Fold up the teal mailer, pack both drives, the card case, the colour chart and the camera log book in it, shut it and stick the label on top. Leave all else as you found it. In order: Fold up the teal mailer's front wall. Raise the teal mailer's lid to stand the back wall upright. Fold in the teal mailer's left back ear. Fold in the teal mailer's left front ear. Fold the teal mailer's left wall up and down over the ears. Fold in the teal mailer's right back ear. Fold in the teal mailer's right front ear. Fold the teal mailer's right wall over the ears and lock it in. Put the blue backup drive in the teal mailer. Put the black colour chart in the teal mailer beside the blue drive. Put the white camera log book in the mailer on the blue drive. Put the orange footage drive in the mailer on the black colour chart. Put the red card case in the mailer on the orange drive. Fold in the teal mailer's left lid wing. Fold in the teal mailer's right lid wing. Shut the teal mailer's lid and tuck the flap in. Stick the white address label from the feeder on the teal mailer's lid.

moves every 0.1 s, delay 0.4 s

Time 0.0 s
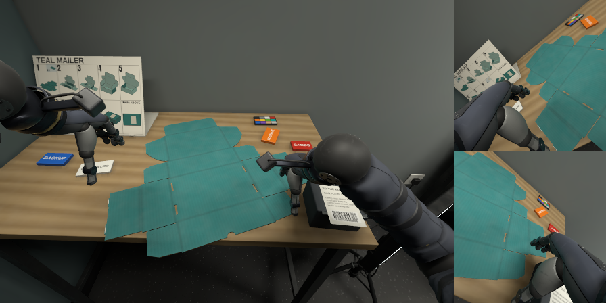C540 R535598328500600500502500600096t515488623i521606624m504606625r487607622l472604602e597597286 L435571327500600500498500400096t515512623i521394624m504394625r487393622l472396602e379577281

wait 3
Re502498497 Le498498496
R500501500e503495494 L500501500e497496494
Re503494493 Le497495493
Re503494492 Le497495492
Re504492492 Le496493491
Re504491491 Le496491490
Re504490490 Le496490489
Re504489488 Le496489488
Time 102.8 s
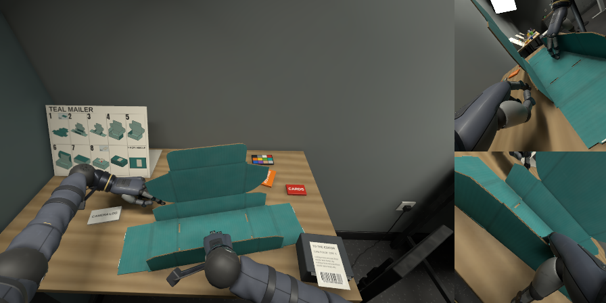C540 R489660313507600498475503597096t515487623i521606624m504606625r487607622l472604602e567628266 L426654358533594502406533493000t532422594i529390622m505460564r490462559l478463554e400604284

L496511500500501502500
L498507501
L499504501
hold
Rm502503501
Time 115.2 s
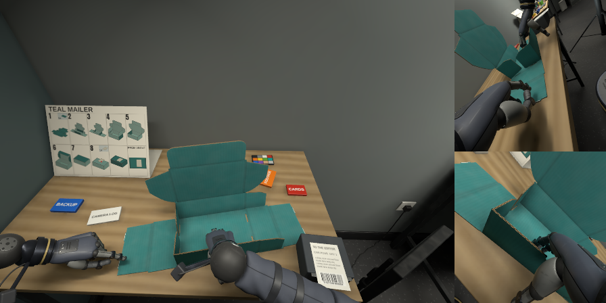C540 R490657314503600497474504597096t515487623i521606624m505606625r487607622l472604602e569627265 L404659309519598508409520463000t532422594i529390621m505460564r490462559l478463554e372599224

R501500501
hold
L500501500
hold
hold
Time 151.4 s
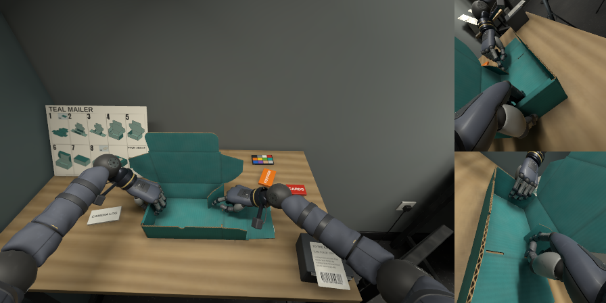C540 R501661357477596513415474545000t533578595i529611621m505540564r490537559l478537554e583612282 L432656352495600500400495508003t516459622i518441624m504441623r488442620l473441609e396603282

R524502501499494500500i500498500
R527501498500495500500i500498501 Lt499469482r500503499
R529501490
R529501483499498500500
R527501476499498500500
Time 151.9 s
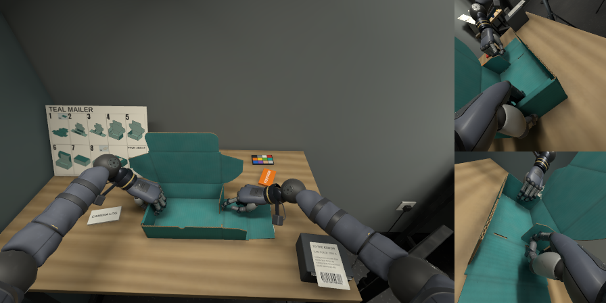C540 R511660356475596509409474533000t533578595i529611620m505540564r490537559l478537554e588610282 L432656352495600500400495508003t516459622i518441624m504441623r488442620l473441609e396603282

R524501473
R522502471
R519502470
R512503469e523492476
R505503470499501500500
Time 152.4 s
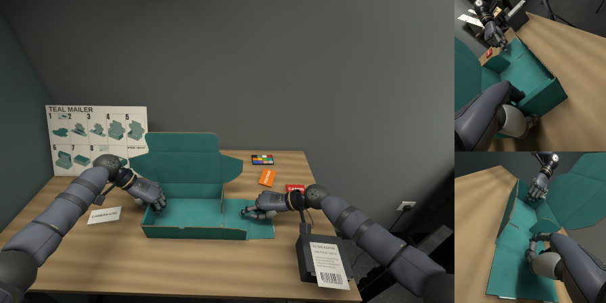C540 R526660347475596508408474528000t533578595i529610621m505540564r490537559l478537554e598609274 L432656352495600500400495508003t516459622i518441624m504441623r487442620l473441609e396603282

R498504474499502500500
R493504480500503500500
R489504490
R487503498
R484502503
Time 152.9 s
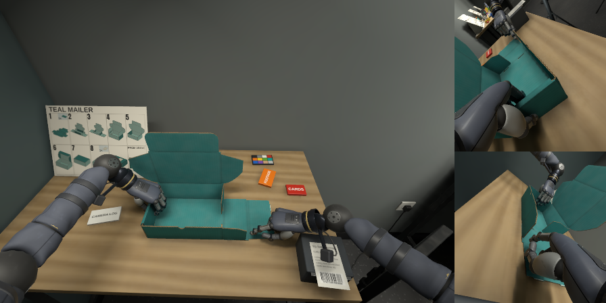C540 R534661330475596509408474530000t533578595i529610622m505540564r490537559l478537554e611606260 L432656352495600500400495507003t516459622i518441624m504441623r487442620l473441609e396603282

R485502504
R490501503
hold
hold
hold
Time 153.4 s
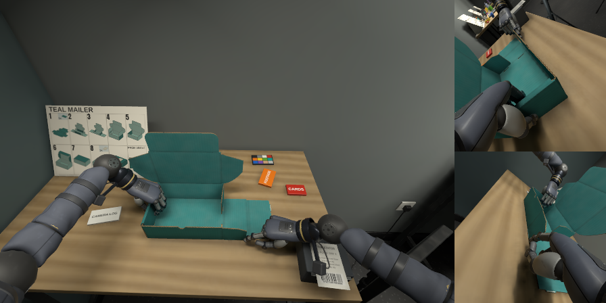C540 R527663326475596509409473531000t533578595i529610622m505540564r490537559l478537554e612607257 L432656352495600500400495508003t516459622i518441624m504441623r487442620l473441609e396603282

hold
R499501505
R499501508
R499500510
R499500510
R499500512
R499500514
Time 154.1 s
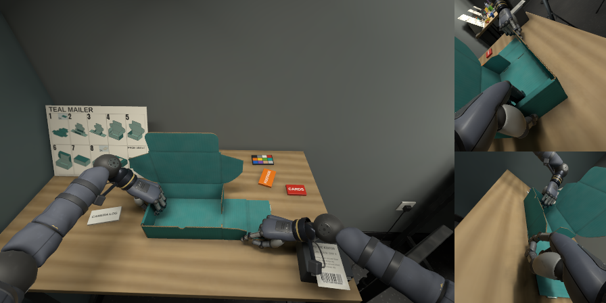C540 R526663327475596509409474531000t533578595i529610622m505540564r490537559l478537554e610608259 L432656352495600500400495507003t516459622i518441624m504441623r487442620l473441609e396603282

R497501515
R496501516
R494501517499500499500i499501499
R493501518499499499500
R491501518500498500500
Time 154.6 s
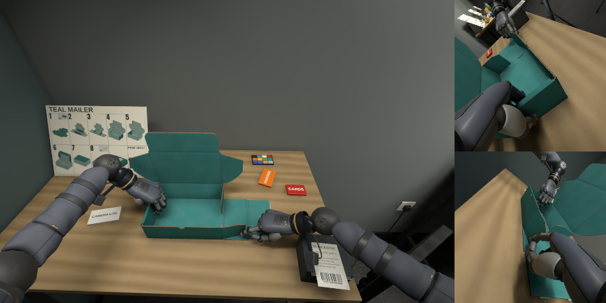C540 R525662332475596509409474531000t533578595i529609622m505540564r490537559l478537554e608609262 L432656352495600500400495507003t516459622i518441624m504441623r487442620l473441609e396603282

R488501518500497500500
R484500517
R481500515500499500500i499500500
R480500511500499500500
R480501507
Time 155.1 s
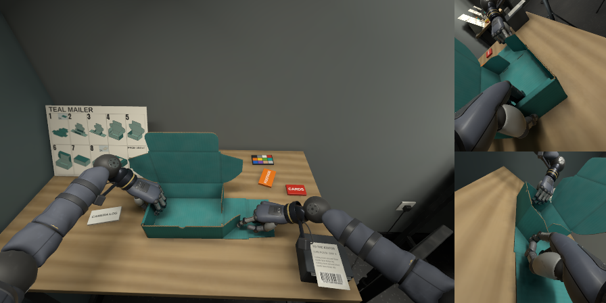C540 R522662340475597508408474530000t533578595i529609621m505540564r490537559l478537554e602610269 L432656352495600500400495507003t516459622i518441624m504441623r487442620l473441609e396603282

R480501504500499500500
R480501502500499500500
R482501501500499500500i500502500
R484501500500499500500i500503500
R486502498500498500500i500502500
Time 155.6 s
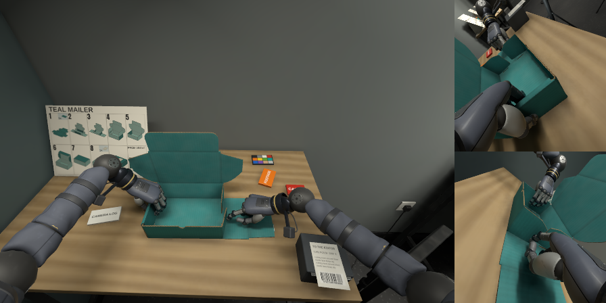C540 R513662346475597507407474527000t533578595i528608621m505540564r490537559l478537554e593611276 L432656352495600500400495507003t516459622i518441624m504441623r487442620l473441609e396603282

R488502497i501502499
R490502496500499499500i501503499
R491501496500498500500i501502499
R492500496
R493500497i501501499
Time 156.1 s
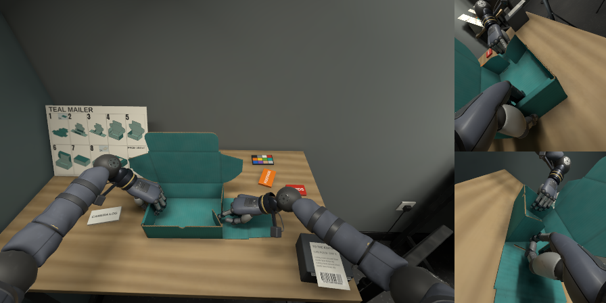C540 R504662346475596507407474524000t533578595i528610622m505540564r490537559l478537554e587612279 L432656352495600500400495507003t516459622i518441624m504441623r487442620l473441609e396603282

Re501498503
R498501500i502502499
hold
hold
hold
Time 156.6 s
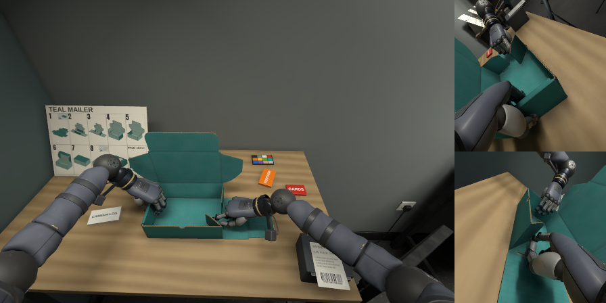C540 R500662343475596507406474522000t533578595i528610622m505540564r490537559l478537554e586613279 L432656352495600500400495507003t516459622i518441624m504441623r487442620l473441609e396603282

R502501503500499500500
R505501505
R508500508500499500500
R511500509i501500500
R513500508499499499500
R513501507
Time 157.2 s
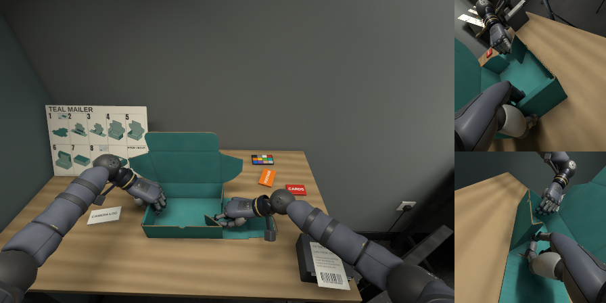C540 R500662343475596507406474522000t533578595i529611621m505540564r490537559l478537554e587612279 L432656352495600500400495507003t516459622i518441624m504441623r487442620l473441609e396603282

R514501506i501499500
R514501504500500500500i500499500
R514501502
R514501500i499500500
R517501500
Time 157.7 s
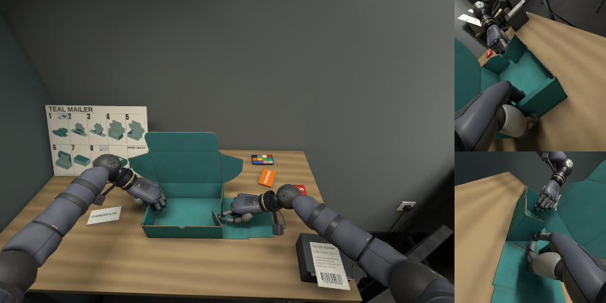C540 R506662347475597506406474521000t533578595i529611621m505540564r490537559l478537554e588611280 L432656352495600500400495507003t516459622i518441624m504441623r487442620l473441609e396603282

R520500501500499499500
R524499502499498499500
R528499503499497499500
R531499504500497499500
R532499504500497498500
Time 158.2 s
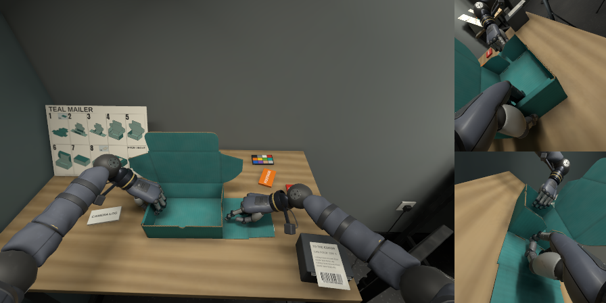C540 R514662347475597506406474521000t533578595i529610621m505540564r490537559l478537554e592610278 L432656352495600500400495507003t516459622i518441624m504441623r487442620l473441609e396603282

R534499503499497498500
R538499503499498499500
R541499503499498498500e514489497
R542499503499497498500
R541498504500497498500
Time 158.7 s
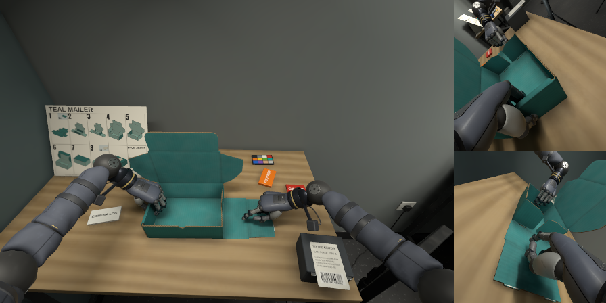C540 R530661348477597505404476516000t533578595i529610621m505540564r490537559l478537554e598608275 L432656352495600500400495507003t516459622i518441624m504441623r487442620l473441609e396603282

R539499504500498498500
R534500504499498499500
R528500504499498499500
R520500503
R513500502
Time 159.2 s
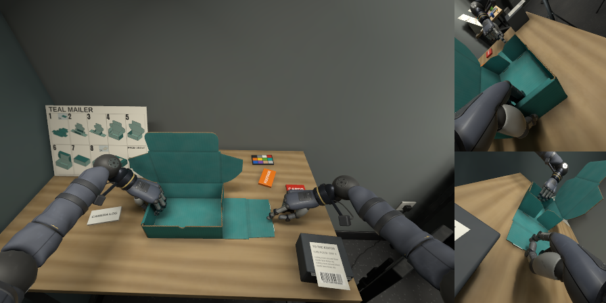C540 R552660349479598503403479512000t533578595i529610621m505540564r490537559l478537554e604603274 L432656352495600500400495507003t516459622i518441624m504441623r487442620l473441609e396603282

hold
R501501502
hold
hold
hold
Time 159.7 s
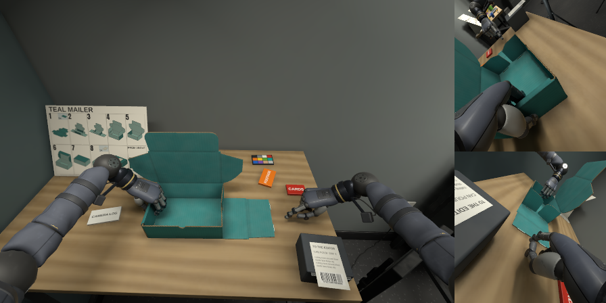C540 R565659350481598503402480509000t533578595i529610621m505540564r490537559l478537554e606600274 L432656352495600500400495507003t516459622i518441624m504441623r487442620l473441609e396603282

Rt504503500i500506498m500499506r500500501
Rt514509496i499517491m500504533r500497515l500499504
Rt520516490i498522486m499545561r498519552l497505532
Rt518520483i498523483m499604539r493573558l488540550
Rt510518482m499607504r493607523l485580530
Ri499508492m500569477r494588488l485579500
Rt498506493i500505495l490543485
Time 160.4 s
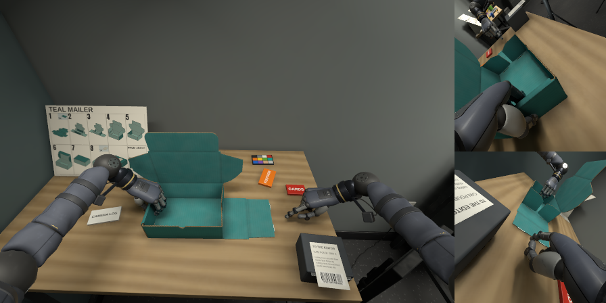C540 R566659350481598502402481510000t538581595i529617618m505538574r490536562l478537555e606600275 L432656352495600500400495507003t516459622i518441624m504441623r487442620l473441609e396603282

Rt498502498i500504495m500507493r500511489
Rt499500501m500503497r500504495l499506494
R500502501i500502497 L499508500499500500500
R500504501t500500501i500502497l499504496 L499508500499500499500
R500507500 L499508500499500498500
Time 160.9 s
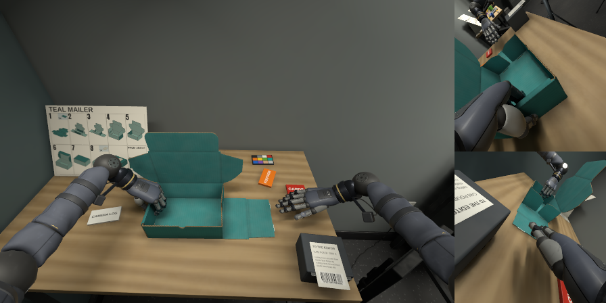C540 R566659350481598502402481510027t557603574i527641600m504651605r482641602l462617591e606600275 L432656352495600500400495507003t516459622i518441624m504441623r487442620l473441609e396603282

R501510500 L498508500500500497500
R501512500t497502499 L497508500500500495500
R501513500t496502500 L496508500499499495500
R501513500500499501500 L496508500499499495500
R501513500 L495507500499500495500t498470484l503501500
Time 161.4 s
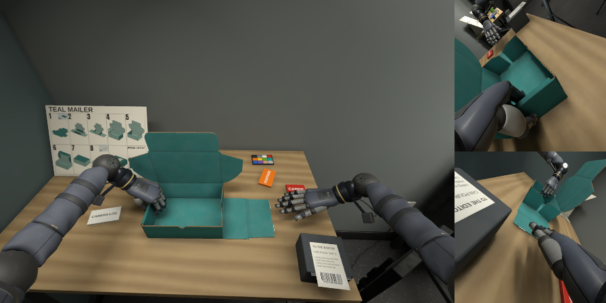C540 R566661349481598502402481510029t556603575i526642600m504654602r482645597l461623585e606601274 L432656352497600500400497508003t516459622i518441624m504441623r487442620l473441609e396603282

R500511500t498501500 L495507500499500495500
R500509500t501500500 L495507500499499496500
R500507500 Lt498471484l499500500
R500505501t503499500 L497507500499499499500
Rt502499500
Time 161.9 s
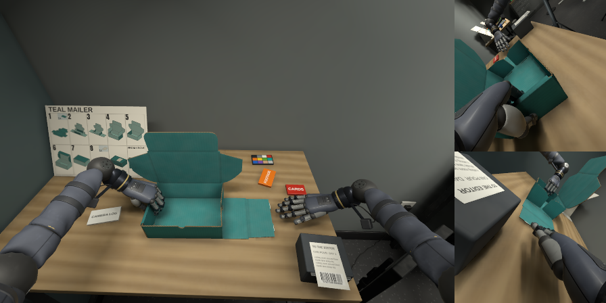C540 R567667349479598502403479509027t553605575i526641600m504654602r482645597l461623585e603603275 L431656352507600500401507508002t516458621i518440625m504440623r487441620l474441609e396604281

hold
Rt501500500 L498507500
Lt499472485m501512495r501505498l498501500
hold
Rt498501500
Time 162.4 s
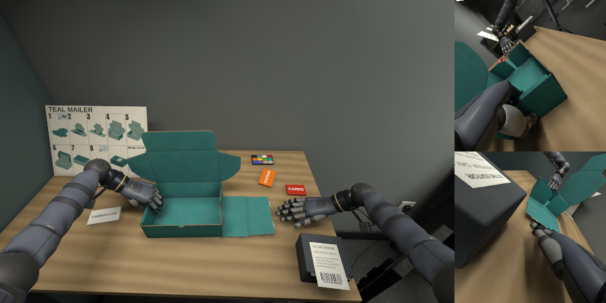C540 R567670348480598502403479509028t555604575i526641600m504654602r482645597l461623585e602604275 L431656352512599500401512508002t516457622i518440625m504440623r487441620l474440609e396604281

R499500501t497501500
R499499500t497501500 Ll499502500
Rt499500500
Rt502499500
hold
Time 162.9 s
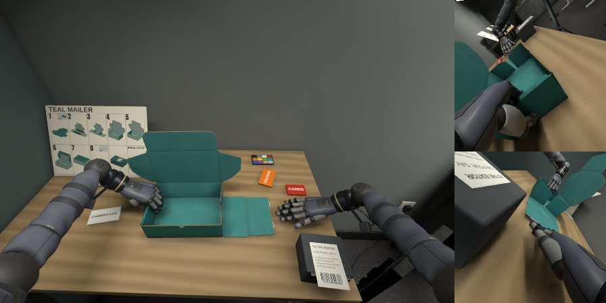C540 R567670348480598502403480509028t556604575i526641600m504654602r482645597l461623585e602604275 L431656352512599500401512508002t516457622i518440625m504440624r487441620l472440609e397604281

hold
L497507500500499499500
L496507500500499498500
L495508500499499497500
L494509500499500495500l499501500
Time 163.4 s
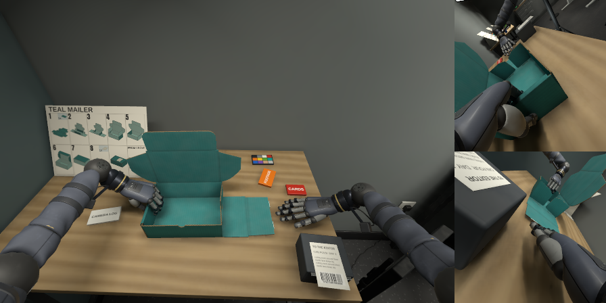C540 R567670348480598502403480509029t555604575i526641600m504654602r482645597l461623585e602604275 L431656352512599500401512508002t516457622i518440625m504440624r487441620l472441609e397604281

L494509499499500495500
L494509499499499495500
L495509499499499496500
L495510499499499498500
Lt500472485i502524489m501513494l499500500
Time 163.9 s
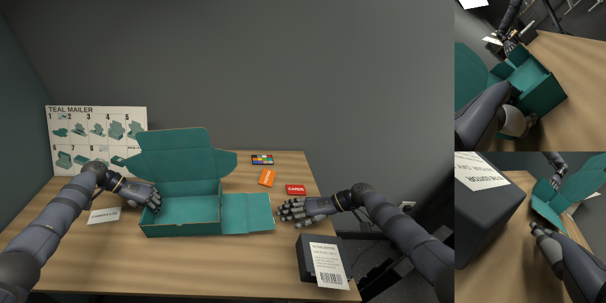C540 R567670348480598502403480509029t556604575i526641600m504654602r482645597l461623585e602604275 L430656352519598501402519509002t516457622i518439625m504440624r487441620l471441610e397604281

hold
hold
R494500501e501498501 L497509499
R488500501 Li501523490m500513494
R482499501
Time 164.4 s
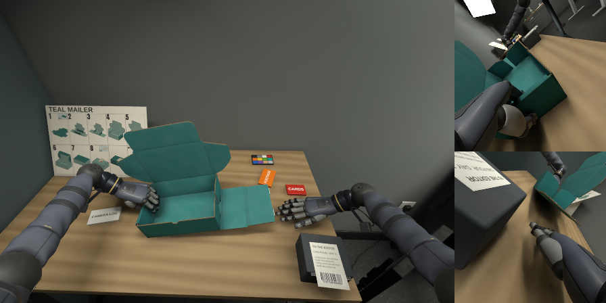C540 R567670348480598502403479509029t556604575i526641600m504654602r482645597l461623585e602604275 L429656352525597501403525508002t516457622i518439625m504440624r487441620l471441610e397605282

R476499500 Ll502501500
R473498500 L498509500t499473485i503525489l506501499
R473498501 L499509500499499503500
R478498502 L500509500499499506500m501512494l502502499
R483497502 L501508499499499507500t500472485i501523490l498500500
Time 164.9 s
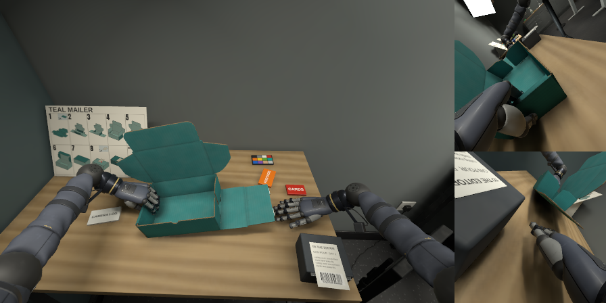C540 R562670348480598502402480509029t556604575i526641600m504654602r482645597l461623585e602604275 L429657352525597501403524508002t516457622i516439625m503440624r487441620l470441610e397605282

R489496502 L502508499499500508500
R493496502500500501500 L502508500499500509500i502524489l498501500
R496495502 L503508500499499510500i504525488r500504498l500502499
R497494502 L504508500499499510500
R498493503500499500500m500500499 L504509500499499509500i502523489l501502500
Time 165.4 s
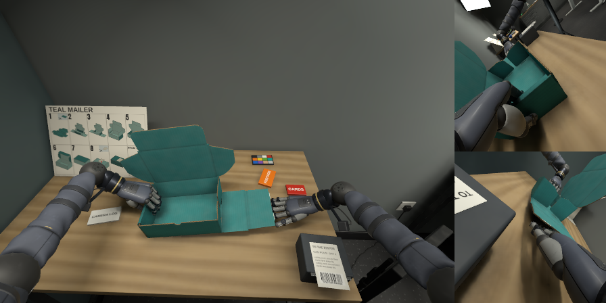C540 R551668348480598502402480509029t556604575i526641600m504653602r482645597l461623585e600606275 L430657352518598501402518508002t516457622i516440624m503440623r487441620l473441609e397605281

R497492503500499501500 L504509499499499509500i500521491r500503499
R497491502 L504509499499500508500
R497490503500499501500 L504509499499500506500t500470483i499519492m501510496l500499500
R497489503500499501500e504495503
R496488503500499502500m501500500 L503509499499500502500t500468483i498517493
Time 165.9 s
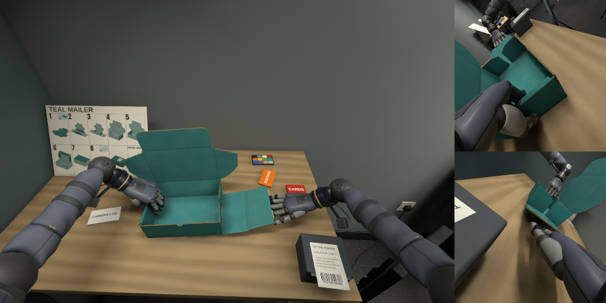C540 R549665349479598502403479508028t556604575i526641600m504653603r482645597l461623585e601605275 L431656352502600501400502508003t517459622i521441624m503442622r487442619l473443609e396604281

R495488502 Lt504464478i497520491m501507498r501500501l500501500
R494486502500499502500
R494486502500499502500m500501500
R494486503500499502500 Lr500502500l500499500
R493486503m500502498
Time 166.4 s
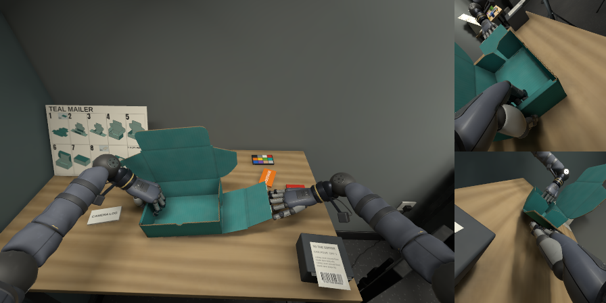C540 R547658349476597502403476506028t556604575i526641600m504652603r482645597l461623585e602603277 L431656352495600501400495507003t517460623i522442624m503443622r487444619l473443609e396603282

R491485503499499501500m500501499
R488485503m501503496 Lt505464478r501503499l500501500
R486485503500499501500
R485487504500499502500m501505494
R485489504500499502500m500503495
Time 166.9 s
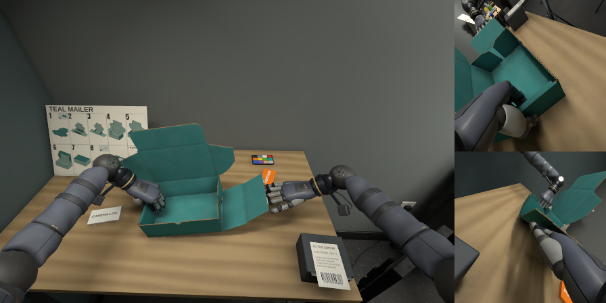C540 R544650350474597502404474505028t556604575i526641600m504652604r482645597l461623585e603602277 L431656352495600500400495508003t516460622i516442624m503442623r488443620l473443609e396603282

R484490504500499501500m500503496 Ll499499500
R482490504500499501500
R482491504500499501500m500502498
R482494503500499501500e494497507 L503508500
R482498502500499501500
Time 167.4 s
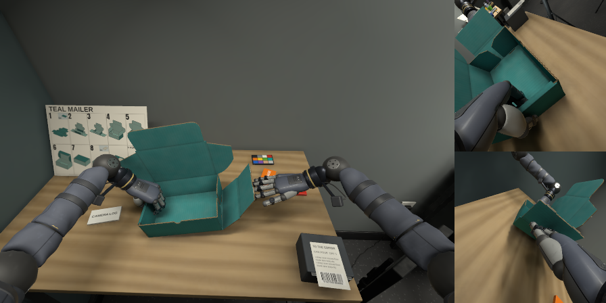C540 R536643351472596501404472504029t556604575i526641600m504653602r482645597l461623585e601600280 L431656352495600500400495508003t516460623i516442624m503442623r488444620l473444609e397603282

R482500502500499501500
R481501503500499501500
R481500503
R482500503500499501500m500500499
R484500502 Lt505466480i504521491m501509497
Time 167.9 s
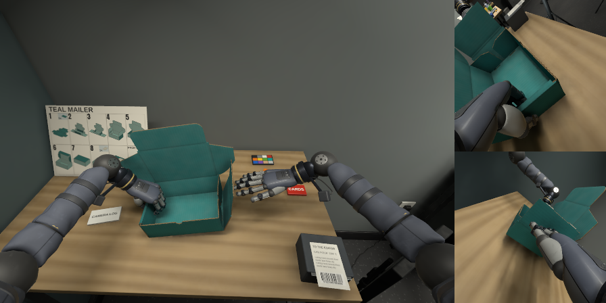C540 R526639352471596501404471502029t556604575i526641600m504654601r482645597l461623585e597600284 L431656352495600500400495508003t516460622i516442624m503442623r488444620l472443609e397604282

R488501501
R492501501m500501499
R495501501m500502498 Lt502466480i493523489m501509496
Rm500502499
Rm500501500 Li492524488
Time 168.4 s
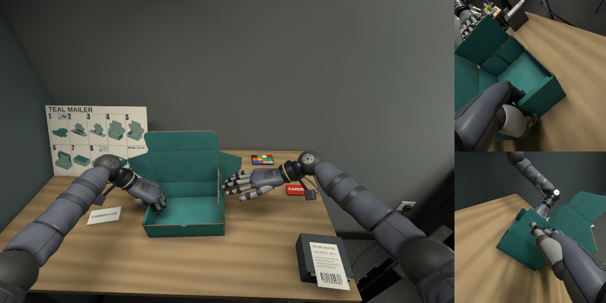C540 R517639352469595501405469500029t556604575i526641600m505654601r482645597l461623585e592601286 L432656353495600501400495508003t518459622i523440625m504442623r488443620l472443609e397604282

Rm500499502
Ri500499500m500499501
Rt510493504i499495505m500497502r500500501
Rt522468520i497485513m499491508r501495506l500499501
Rt514438538i496478516m499474517r502487512l503495506
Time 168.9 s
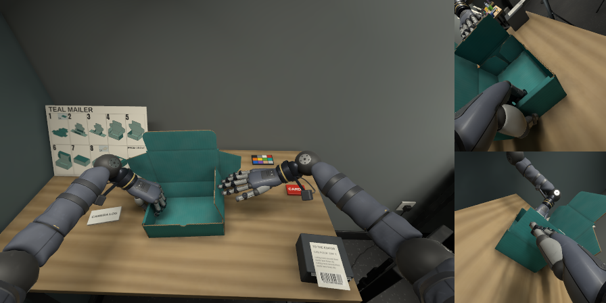C540 R516639352469595501405469500030t556604575i526641600m505655600r482645597l461623585e591601287 L432656353495600501400495508003t518459622i522440625m504442624r488443620l472443609e397604282

Rt480415545i496477514m499461521r504472520l507489512
Rt442413530i498482509m500470514r504475516l509487512 Lt504467481i498524489m501511495r500504499
Rt446443513m500481507l508487511
Rt466470499m500489502r501488505l505492506
Rt488489497m500492501r501490503
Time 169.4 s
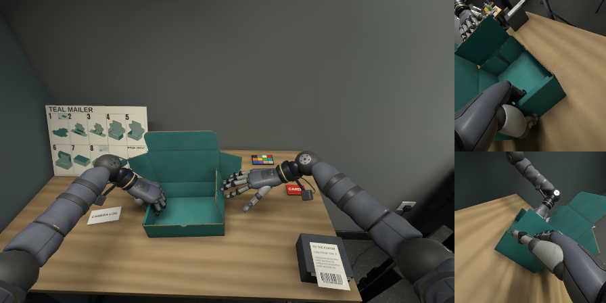C540 R516639352469595501405469500050t576562602i523619618m504636615r484636606l462620589e591601287 L432656352495600500400495508003t517459622i522440625m504441624r488443620l472443609e397604282

Rt495496498m500496500r501491502 Li498525488r501505498
R499500501t498507501i500494501m500494500r500491501l501496503
R496498502t499512501i500488501m500488500r500488500l501491505
R493496503500499501500t499516501m500488500r500489500 L500508499
R488494504t499512500i500494499m500488500r500489500l500493503 L500509499i499524489m500511494
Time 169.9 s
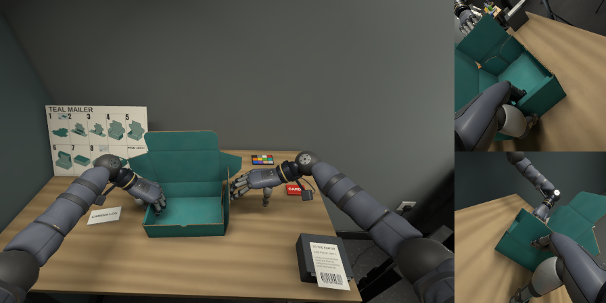C540 R516639352469595501405469500096t517489623i521604625m504606625r488607621l471605602e591601287 L432656352495600500400495508003t517459622i522440625m505441624r488443621l472443609e397604282

R484492504500499501500t500512500i500493499m500488500r500489500l500491503 L501509499
R481491504500498501500t500506500i500491500m500490500r500489500l500491502 L501510500
R482492503499498501500t500505500i500491500m500495500r500496500l500491501
R482494503499499501500i500496500m500498500r500497500 L501510499t504466479i498521490m500508496r500503499
R484497503500500502500t500501500i500501500l500498500
